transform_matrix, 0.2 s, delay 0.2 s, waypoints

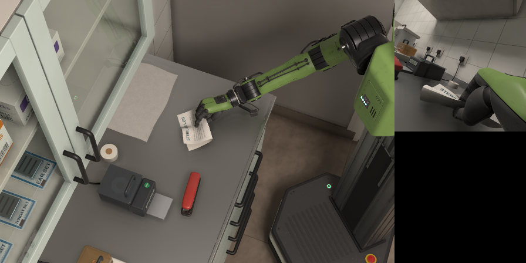R 479 -367 26, 66 10 -74, 75 -16 65, 0, tips 17 40 123, 16 55 125, 6 45 63, -10 43 56. Camera 927 642 2065, -19 -43 -88, -92 40 0
matrix: 0.054 0.746 0.664 0.479 0.981 -0.163 0.104 -0.367 0.186 0.645 -0.741 0.026; gripper: 0.000; thumb: 0.017 0.040 0.123; index: 0.016 0.055 0.125; middle: 0.006 0.045 0.063; ring: -0.010 0.043 0.056

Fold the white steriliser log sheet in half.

matrix: 0.054 0.746 0.663 0.477 0.981 -0.164 0.104 -0.366 0.186 0.645 -0.741 0.023; thumb: 0.015 0.028 0.125; index: 0.015 0.066 0.127; middle: 0.006 0.045 0.066; ring: -0.010 0.042 0.059
